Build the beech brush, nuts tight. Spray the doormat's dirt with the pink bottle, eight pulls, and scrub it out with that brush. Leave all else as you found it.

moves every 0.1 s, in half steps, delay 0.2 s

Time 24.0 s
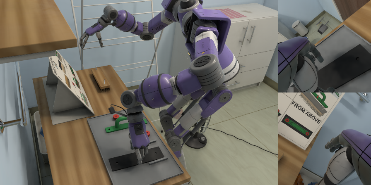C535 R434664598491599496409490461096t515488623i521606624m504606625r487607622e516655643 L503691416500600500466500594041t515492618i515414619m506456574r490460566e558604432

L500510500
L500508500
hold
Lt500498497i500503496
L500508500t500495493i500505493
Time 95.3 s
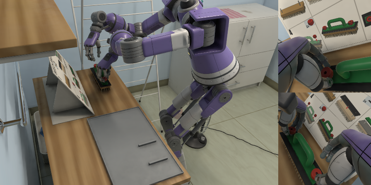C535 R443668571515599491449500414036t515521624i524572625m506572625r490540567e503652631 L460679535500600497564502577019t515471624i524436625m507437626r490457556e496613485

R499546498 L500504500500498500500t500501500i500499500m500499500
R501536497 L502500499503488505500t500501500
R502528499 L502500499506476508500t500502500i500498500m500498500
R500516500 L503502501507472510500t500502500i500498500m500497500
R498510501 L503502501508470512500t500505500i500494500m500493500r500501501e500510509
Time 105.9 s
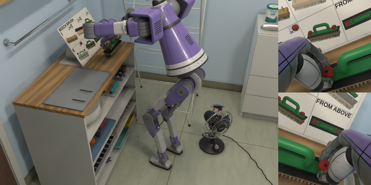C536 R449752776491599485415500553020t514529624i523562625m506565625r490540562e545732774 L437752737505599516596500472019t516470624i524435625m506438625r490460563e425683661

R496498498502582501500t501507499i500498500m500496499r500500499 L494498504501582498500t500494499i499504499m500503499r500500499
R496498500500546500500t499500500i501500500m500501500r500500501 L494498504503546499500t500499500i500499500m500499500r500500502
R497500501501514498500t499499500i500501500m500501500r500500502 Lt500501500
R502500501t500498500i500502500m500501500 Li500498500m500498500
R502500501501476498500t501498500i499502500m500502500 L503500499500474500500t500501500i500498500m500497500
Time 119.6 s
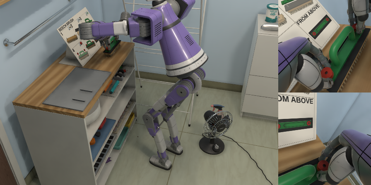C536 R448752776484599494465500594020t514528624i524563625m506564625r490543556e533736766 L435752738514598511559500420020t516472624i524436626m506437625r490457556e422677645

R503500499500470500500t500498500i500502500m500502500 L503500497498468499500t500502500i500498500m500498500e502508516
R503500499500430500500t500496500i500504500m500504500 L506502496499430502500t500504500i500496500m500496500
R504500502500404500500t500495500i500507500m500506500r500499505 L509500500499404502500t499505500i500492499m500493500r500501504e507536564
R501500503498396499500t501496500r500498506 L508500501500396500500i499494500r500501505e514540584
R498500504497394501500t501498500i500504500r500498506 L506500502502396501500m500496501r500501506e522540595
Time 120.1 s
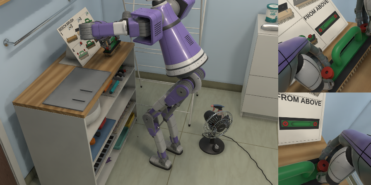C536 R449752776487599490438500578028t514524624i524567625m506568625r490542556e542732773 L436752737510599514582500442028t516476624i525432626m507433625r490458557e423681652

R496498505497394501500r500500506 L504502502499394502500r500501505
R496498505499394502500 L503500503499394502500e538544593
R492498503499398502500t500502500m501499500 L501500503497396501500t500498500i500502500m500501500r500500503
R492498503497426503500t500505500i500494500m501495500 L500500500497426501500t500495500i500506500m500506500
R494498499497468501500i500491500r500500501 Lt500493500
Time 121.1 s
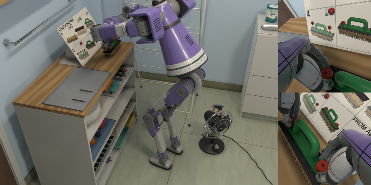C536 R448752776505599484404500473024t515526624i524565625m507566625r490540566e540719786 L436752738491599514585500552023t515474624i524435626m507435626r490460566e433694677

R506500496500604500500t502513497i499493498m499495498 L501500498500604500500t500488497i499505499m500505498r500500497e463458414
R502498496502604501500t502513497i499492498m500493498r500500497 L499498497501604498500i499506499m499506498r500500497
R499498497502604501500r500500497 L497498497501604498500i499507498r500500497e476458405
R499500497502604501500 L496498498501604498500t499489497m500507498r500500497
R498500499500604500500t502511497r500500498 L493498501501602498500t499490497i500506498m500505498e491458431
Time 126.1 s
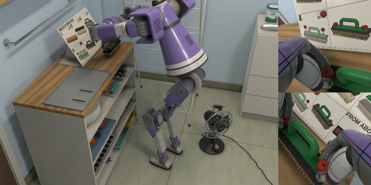C536 R449752777501598483400501496023t515527624i524565625m506565625r490540566e545719787 L436752738494599516595500532021t515472625i524434626m506436625r490459566e430692672

R500500496502604501500t503511497i499496499r500500497 L496498498501602498500t500488497i499509498m500507498r500500497
R497500497502604501500t503512497m500493498 L496498500501602498500e485460415
R496500498500600500500r500500497 L494498504501600498500r500500497
R496500498501572498500m500493497r500501497 L494498504503572499500t500487496m500505498r500499497
R498500499503534499500 L495498502503534499500
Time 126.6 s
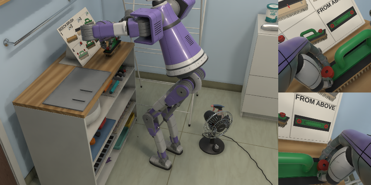C536 R449752776486598489437500578020t514530624i523564625m506565625r490540561e541730775 L436752737509599513582500443019t515470624i524435626m506438625r490459561e423681650

hold
R500500500r500501498 Lt500488497r500499498
hold
Rt502510497m499494498 Lt501489497i499507498m500504498
R500500500498502499500t501505499i500498499m500497499r500500501 Lt500495499i500503499m500502499r500500501
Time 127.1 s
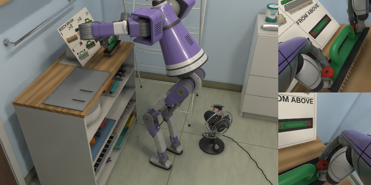C536 R448752776483598494465499594020t515529624i523564625m507564625r490541557e534733769 L435752738514599510559500419019t515471624i524435626m506439625r490458557e422677645

Rt500499500i500501500m501500500r500499501 L502500501500502500500t500500499i500499500m500499500r500501501
Rm501501500 Lt500501500m500499500
R500500500500498500500t500498500i500502500m500502500 L500500500500498500500t500501500i500498500m500498500
R500500500500468500500t500498500i500503500m500502500 L503500499500468500500t500502500i500498500m500498500e501508513
R501500498500428500500t500496500i500504500m500504500 L506500496500430500500t500503500i500496500m500496500
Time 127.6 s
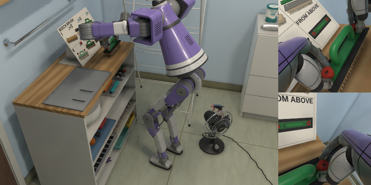C536 R448752776484598494465500594023t514527624i523566625m507566625r490541558e534733769 L435752738514599510559500419022t515473624i524433626m506437625r490459557e422678645

R503500499500404500500t500495500i500505500m500506499r500500504 L507500499500404500500t500506500i500495500m500492500r500501504e508538562
R503500503500398500500r500499506 L506500501500396500500r500501506
R500498504499396502500t501497500m499503500r500499506 L504500502499396502500e522538595
R498498506497396501500i500501500r500500504 L504502502499396502500r500500505
R494498504497396501500r500500503 L504502502499396502500m500499500e536540594
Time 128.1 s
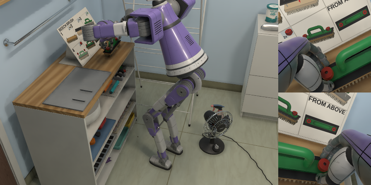C536 R449752776493599486413501549034t514523624i523571625m507572625r490540562e545727779 L436752737505598517597499476034t515478624i524428626m506429625r490460562e424684656

R492498503497398501500t500501500 L500502500497396501500t500498500i500502500m500501500
R491496500498426504500t500506500i500495500m500494500 L498500499497424501500t500495500i500506500m500506500r500500501
R494496499498470504500t500507500i500493500m500492500 Lt500495500m500510500
R501500498t500504499i500499500m500498499 Lt500496500i500506500m500505500
R502498501500502500500t500498500i500499500m500499500 L501498498500502500500t500501500i500505500m500504500
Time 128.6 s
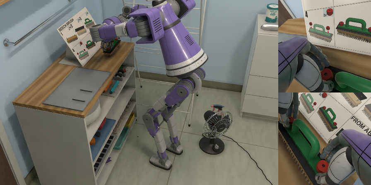C536 R448752777504599484404500473030t515525624i523569625m506570625r490540566e541717788 L435752738491598515585500552030t515476624i524431626m506431625r490460566e432694676

R504500502501532498500i500497500m500496500 L500500500500530500500t500497499i500502499m500499499
R506502501501570498500i500496501m500496501 L500500500500570500500t501490498i499505499m500503499r500500497e472466453
R508500497500596500500i500499500m500495500 L501498498500596500500t501485497i499506498m500506498
R507498494499600502500t500505499i500499499m500499499e518540469 L499498497500602500500r500500497e465456415
R502500494499602502500t501511498i499496498m500497498r500501498 L497500497500604500500t500487497i499508498m500507498r500500497
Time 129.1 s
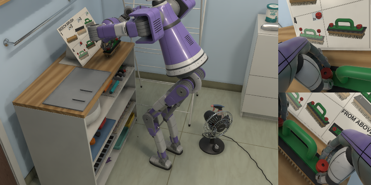C536 R449752776498599483401501514026t515524624i524565626m506564625r490540566e547719787 L436752738497599517599500514020t516472624i524437625m506436625r490460564e428689668

R500500496500602500500t501516497i499494499m500495498r500500497 L496498498501602498500e477460407
R497500497502606501500t502513497i499495499m500495498 L496498500501604498500r500500497
R496500500503604499500t502510498r500500498 L495500502501604498500t499489497i499506498e490456432
R496500500501574498500t501504499i500497499m500498499r500501500 L495498502501574498500t500495499i499503499m500503499r500500499
R497500501501538498500t500499500i500500499m500501500r500500501 L495498502503538499500t500500499i500499500m500499500r500500502
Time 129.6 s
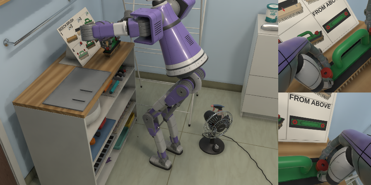C536 R449752776484598491451500587020t514529624i523564625m506562624r490540563e538731773 L436752738512599512571500430019t516472624i524437625m506437625r490460560e422679647

Rt500498500i500501500m500502500r500500502 Lt500501500i500499500r500500502
R500500500501498498500t500498500i500502500m500503500 L500500500500498500500t500501500i500498500m500498500
R501500498500468500500t500498500i500503500m500503500 L503500499500468500500t500502500i500498500m500497500
R501500498500428500500t500497500i500504500m500504500e556476548 L506500496500428500500t500504500i500496500m500496500e505532535
R504500502500404500500t500498500i500504500m500504500 L508500497500404500500t499505500i500493500m500494500r500500502
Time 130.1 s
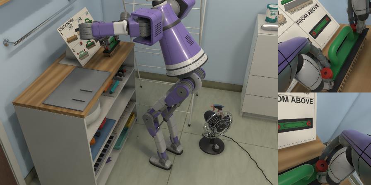C536 R448752776484599494463500593025t514526624i524566625m506565624r490540564e534733770 L435752738514599510561500421024t516474624i524435625m506435625r490460561e422677645

R503500503498396499500 L508500501500398500500m500495500r500500503e515538585
R498500504498394499500m500503500 L506502502500394500500r500500503e523536599
R496498505497394501500 L503500503499394502500r500500503
R497500503497396501500 L501500503499394502500
R492498503497396503500t501500501i500501501m500501501r500500502 L500500500497396501500t500498500i500502500m500501500e542544584
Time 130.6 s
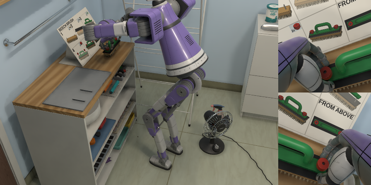C536 R449752776496599484406501533032t514524624i524570625m506570624r490540565e546723783 L436752738502598518600499494036t515479624i524428625m506428625r490460564e425686660

R493496501498424504500t501504501i500497501m500495501 L500500500497426501500t500494500i500505500m500505500
R496496500r500500501 L500500500499468502500t500490500i500505500
Rt501506500i500494500 L501500498500494500500t500496500i500505500m500505500
R501500498500504500500t501505500i500494500m500495500 L501500498500502500500t500496500i500505500m500505500
R503502499500532500500t501504499i500497499m500499499 L502500501500532500500t499500500i500501500m500501500
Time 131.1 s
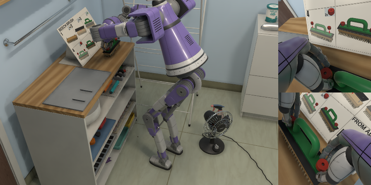C536 R448752777505599484404500473026t514527625i524568626m506566625r490540566e541715789 L435752738491598515585500553025t516473624i524432625m506432625r490460566e432695677

R506502501500570500500t501508497i499496498m500497498r500500497 L502500501500570500500t500495499i500502499m500501499r500500499e472470453
R510500498500594500500t501513496i499494498m500496498e538530484 L501500498500596500500t500490497i499504498m500503498r500500497
R506498496500600500500m500495498r500500497 L499500497500602500500t501486496i499506498m500506498
R500498496500604500500i499493498m500494498r500500497 L497500497500604500500m500505498r500500497e470458409
R497498497500606500500t503512497i499493498m500493498r500500497 L496498498500604500500i499507498m500506498r500500497
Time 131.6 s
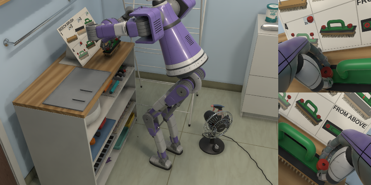C536 R449752776497599483403500522020t514531624i524566625m506565625r490540563e547719787 L436752738499599517600500505020t516470624i524434625m506435625r490460564e428690668

R497498497500602500500r500500497 L496498500501600498500t500489497e485462415
R498498499502602501500t503512497m500495499 L492498503501602498500t500490497m500505498r500500498
R498498499502574501500t501505498i499497499m500498499r500501500 L492498503501574498500t500495499i500503500m500502500r500499500e495466461
R498500499501538498500t499500500i500501500m500501500r500500502 L495498502503536499500t500500499i500499500m500499500r500500501
R499500502t499499500m500502500 Lt500501500i500499500m500499500r500500502
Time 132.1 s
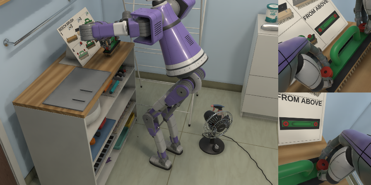C536 R448752776483598493462500593020t514530624i524565625m506564625r490541560e535731772 L435752737513599510562500421019t516470624i524435625m506435625r490459560e422678646

R500498500501498498500t500499500i500502500m500502500 L500500500500498500500t500501500i500498500m500498500
R501500498500468500500t500499500i500502500m500503500 L503500499500468500500t500502500i500498500m500497500
R503502499500428500500t500497500i500504500m500504500 L506500496500428500500t500504500i500496500m500496500e505530535
R504502502500402500500t501494500i500505500m500506500r500500502 L508500497500404500500t499506500i500495500m500496500r500500502
R501500503500394500500r500500503 L506500501500394500500m500497500r500500503e514538584
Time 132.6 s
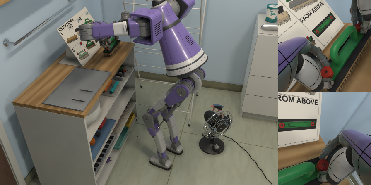C536 R448752776485599492453500588025t513528624i524568625m506568625r490540562e535731773 L435752737512599512570500428025t516472624i524431625m506432625r490459562e422679646

R499500502497396501500t502496500m500502500r500500503 L504502502500396500500m500498500
R498498504497396501500t501498500r500500502 L503502503499394502500t500502500i499500500e530540598
R496496505497394501500r500500502 L503500503499394502500r500500501
R491498505497398501500t500501500i500499500 L501500503497396501500t500500501i500501500
R490498502498426504500t500505500i500494500m500494500 L500502500497426501500t500494500i500506500m500506500e532530557
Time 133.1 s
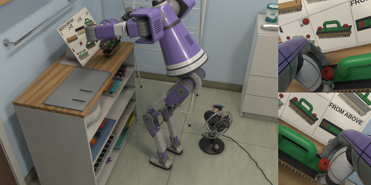C536 R449752776501599483400501505036t515522624i524572625m506572625r490540565e546717788 L436752738496598518597500522035t515478624i523427625m506428625r490459565e429691670

Ri500490500m500490500 L500502500497466501500t500493500i500508500
Ri500495500m500496500 Lt500495499i500502500m500502500
R501498498498504499500t500503500i499495500m500495500 L501498498500502500500t500501500i500501500m500501500
R503500499498532499500t500503500i499500500m500501500 L501500498500532500500t499500500
R506502501501570498500t500504500 L500500500500570500500t500495499i500504499m500503499r500500499e469470450
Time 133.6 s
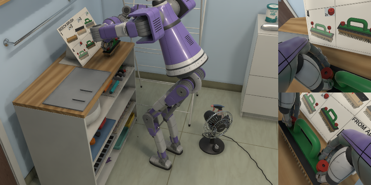C536 R448752776504598483404500474024t515527624i524565625m506566625r490540566e541715789 L436752738491598515585500552026t516474624i524433625m506433625r490459566e433695677

R509502500503596499500t501503499i500498499m500498499 L501500498500596500500t501489498i499506499m500505499r500500497
R506500496502602501500t501507498i500494498m500494498r500500498 L500498496500604500500t501486496i499507498m500506498e462456412
R502498496499602502500t501512497i499492498m500492498r500500497 L497498497501602498500t500489497r500500497
R500498496499602502500t502513496 L496500498501602498500t499489497i499508498m500505499r500500497e477458407
R499498497502604501500t502514496r500500497 L496498500501604498500
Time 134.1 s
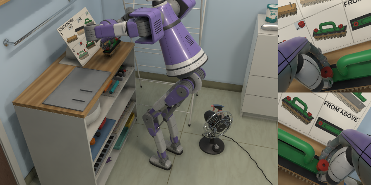C536 R449752776494599484408501540021t515528624i524564625m506564625r490540565e547719787 L436752737502599517599501486019t516470623i523434625m506436624r490459563e426688664

R496498498503604499500i499493499r500500497 L495498502500604500500r500500497e491456431
R496498498501576498500i499493498 L492498503503576499500
R497498501500534500500m499494498r500500497 L495498502503534499500m500504498r500499497
hold
Lt499492498i500506499m500503499r500499498
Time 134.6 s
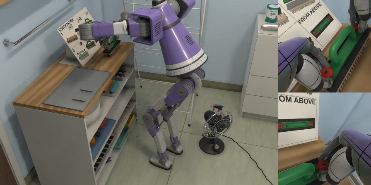C536 R448752776484598493464500593019t514529624i524563626m507564625r490540561e535730774 L435752738514599510560500420019t516470624i523435625m506436625r490459559e422678645

R500498500501500498500t503513496r500501497 Lt499494498i500505499m500502499r500499498
hold
Rt503511497i499494498m500495498r500500499 Lt499495499i499504499
R500500500500502500500t501504499i500498499m500498499r500499501 L500500500500502500500t500498500i500502500m500501500r500500501
Rt499500500i500501500m500501500r500499502 Lt501500500i500499500m500499500
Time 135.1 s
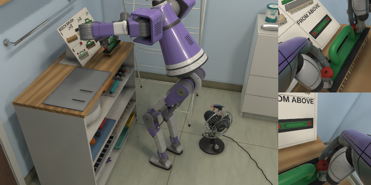C536 R448752776484599494465500594019t514529624i524563625m506564625r490541557e534730773 L435752738514599510559500420020t515471624i524435625m506436624r490458556e422678645

Rt499499500m500502500 Lt500501500
R501500498500494500500t500498500i500502500m500502500 L500500500500494500500t500501500i500498500m500498500
R503500499500460500500t500498500i500502500m500502500 L503502497498462499500t499502500i500497500m500497500
R503500499500422500500t500495500i500506500m500506500r500500501 L506502496498424499500t499505500i500494500m500494500r500501501e504532541
R502500501500402500500t501495500i500507500m500506500r500500504 L507500499500402500500r500502504
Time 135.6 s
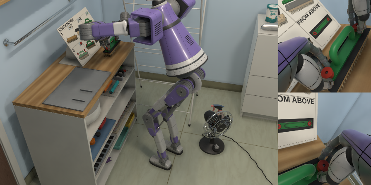C536 R448752776485599493455500590025t514527624i524566625m506567625r490540559e536729775 L435752737513599511567500426024t516473624i524432626m506434625r490458557e422679646

R501500503498398499500i499505500r500500505 L506498502501396503500m500496501r500502506e515538585
R498498504497394501500r500500505 L506500502499392502500t500502500r500501506
R498498506497394501500r500500504 L505500504499394502500r500500505e531540599
R496498505497394501500 L504502502499394502500
R492498503499398502500t500502501i500498500m501497500 L499500502499398502500t500498501i499503500m500503500r500500502e541538581
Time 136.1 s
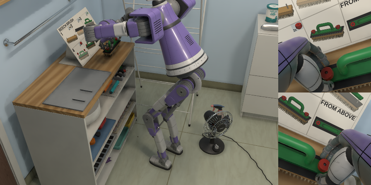C536 R448752776496599484405501530036t515522624i524572625m506573625r490540564e547720786 L436752738501598518600499498034t515478624i524428626m506428625r490460563e425687661

R491498500498434504500t500507501i500495500m501495500 L498500499497434501500t500496501i499506500m500505500
Rt500509500m500495500 Lt500495500m500506500
Rt500505500i500495500m500495500 Lt500494500i500506500m500506500
R502498501500508500500t500500499i500495500m500495500 L503500499500506500500t500498500i500501500m500501500
R504500500501540498500t501500500i500498500m500498500 L502500501500540500500t500494499i500502499m500501499r500500499
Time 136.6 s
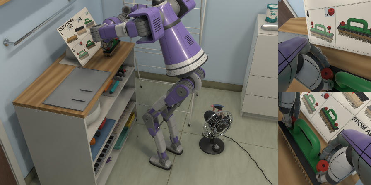C536 R448752776504599484404500473025t515528625i523568625m506568625r490540566e541713790 L435752738491599514585500553026t515475625i523433626m506433626r490460566e433695677

R509502500501576498500t501506499m500498499r500500499e540522493 L500500500500578500500t500490497i500504498m500503498r500500497
R508500497500596500500t501512498i499497499m500496498r500500497 L502498496500598500500t501485495i499506498m500506497e461458424
R506498496499604502500t501515496i499494498m500494497 L500498496500604500500t500487496r500500497
R502498496501602503500t502512496r500500497 L497498497501602498500i499507498m500506498r500500497e471456407
R499498497502602501500t502513496i499492498m499492497r500500497 L496498498501602498500i499508498
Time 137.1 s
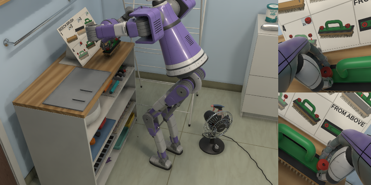C536 R449752776496599483404501527021t514530624i524566626m507565625r490540564e547717788 L436752738499599517600500500019t516470624i524435625m506435624r490460563e427690667

R496498498500604500500 L494498499501604498500r500500497e486460416
R496498500500602500500t502510497i499494498m500494498r500500498 L492498503501600498500t499491498i499506499m500505499
R497500501503566499500t501504499i500498499m500498499r500500501 L492496503503566499500t500496499i500502499m500502499r500499500
R499500502503530499500t500500499i500501500m501501500 L495498502502530501500t500501500i500499500m500499500r500500502
Rt500499500i500502500m500502500 L500498500i500498500m500498500
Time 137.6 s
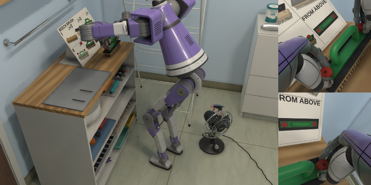C536 R448752776483598492460500592020t514530624i524565625m506564625r490540560e537728776 L435752738513599510564499423020t516470624i523435625m506436625r490460559e422680647

R502498501501494498500t500499500i500503500m500503500 L503498499500494500500t500502500i500498500m500498500e499496502
R501500498501460498500t500499500i500503500m500503500 L503500497501460498500t500502500i500498500m500497500e502512516
R501502498499422497500t500495500i500505500m500506500r500500501 L506502496500424500500t500505500i500496500m500495500
R504502502498402499500t501494500r500500502 L507500499500402500500t499505500i500495500r500500502e509542565
R503500503497396501500r500500503 L506500501500394500500t499505500r500500504
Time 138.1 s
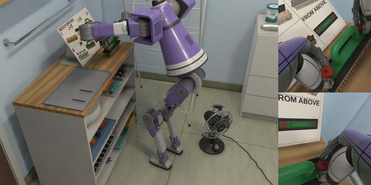C536 R448752776487599491442500581028t514527624i524569625m506569625r490540562e540727778 L435752737511599513578500437027t517473624i524431625m506431625r490460561e423681648

R498498504497394501500r500500503 L506500502499394502500t499503500i500499500e523540597
R497496503499394502500 L503500503499396502500m500499500
R494498504499396502500 L501500503499396502500r500500501e539540591
R492498503497402501500t500502500i500498500m500499500 L499502502499400502500t499498500i500501500m500501500r500500501
R491496500497434503500t500504500i500493500m500493500 L500500500499434502500t499494500i500507500m500507500
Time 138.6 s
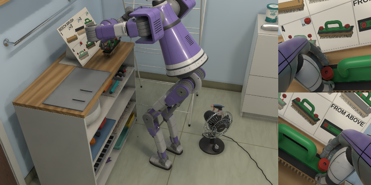C536 R449752776499599484401501511035t515522624i524572625m506572625r490540566e547717788 L436752738498598518599499517035t516478624i524428625m506428625r490460565e427690666

Rm500490500 Lt500496500i500505500m500504500
Rt500503500m500496500 Lt500496500i500502500m500501500r500500499
R500500500500506500500t500503500i500496500m500496500 L500500500500506500500t501491498i499502499m500502499r500500497
R504502502501540498500m500501500 L502500501498538499500t501487497i499504499m500504499e482480477
R509502500501578498500t500503500 L502500501498576499500t501488497m500505499r500500497
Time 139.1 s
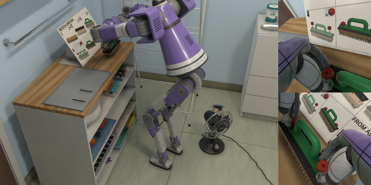C536 R448752776504599483404500473024t515526624i524565625m506565625r490540566e541713790 L435752737491598515585500552027t515474624i524432625m506432625r490460565e433696676

R508500497500598500500t500501500m500499500 L502500496500598500500t500489497i500506499m500505499r500500497e461458424
R504498495499602502500t501506499i499496499m500495499r500500499 L500500496500604500500i499508499
R500500496499604502500t501511497i499494498m500493498r500500497 L497500497500606500500i499508498r500500497e470456404
R500500496502602501500t502513497i499493498 L496500498501604498500t500490497i499508498m499505498r500499497
R499498497502604501500t502514496i499493498m499493497r500500497 L496500500501606498500i499508498e485458413
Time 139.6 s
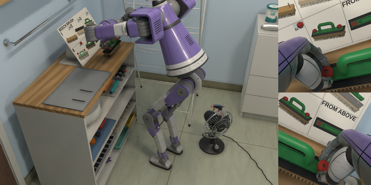C536 R449752776493598484410501544021t514528624i524563625m507564625r490540565e547718788 L436752738502599517599501483019t516469623i524433625m507435624r490460561e426688663

R496498498500600500500t502511497i499495499m499494498 L495500502501600498500t500491498i499506499m500504499r500500498
R496498500500570500500t501504499i499498499m500498499r500501500 L495498502501570498500t500497499i500502499m501501500r500501500
R498500499501528498500t500499500i500501500m501500500r500500502 L497498501501530498500t500501500i500499500m501499500r500501502
Rt500498500i500501500m501501500 Li500498500m500498500r500500502
R500500500501494498500t500498500i500502500m500502500 L502500501500494500500t500501500i500498500m500497500
